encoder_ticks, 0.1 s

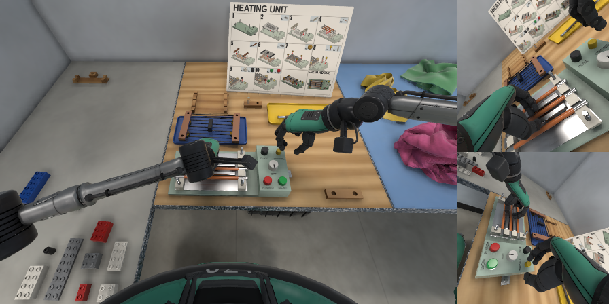R joints 91 67 -111 114 89 -33 -16, 427 -168 907, 0 0 -100, 52 86 0, 22, tips 15 28 125, 23 66 125, 7 65 125, -10 40 66, -22 39 59. L joints 39 35 -71 116 9 -83 71, 406 47 843, 0 4 -100, -100 3 0, 13, tips 15 -31 124, 23 -61 124, 6 -58 123, -10 -40 63, -21 -39 58. Torso joints 317. Base. Head 0 52. Camera 98 0 1362, 57 0 -82, 0 -100 0
3078,2808,789,3346,3065,1671,1864,22,15,28,125,23,66,125,7,65,125,-10,40,66,-22,39,59,2490,2445,1236,3372,2150,1100,2856,13,15,-31,124,23,-61,124,6,-58,123,-10,-40,63,-21,-39,58,317,0,0,2048,2047,2640

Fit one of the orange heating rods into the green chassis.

3078,2808,789,3346,3065,1670,1863,22,15,28,124,23,66,125,6,65,125,-10,41,65,-21,39,59,2495,2447,1243,3381,2157,1090,2852,3,15,-37,122,23,-62,125,6,-60,124,-10,-40,63,-21,-40,57,317,0,0,2048,2047,2640
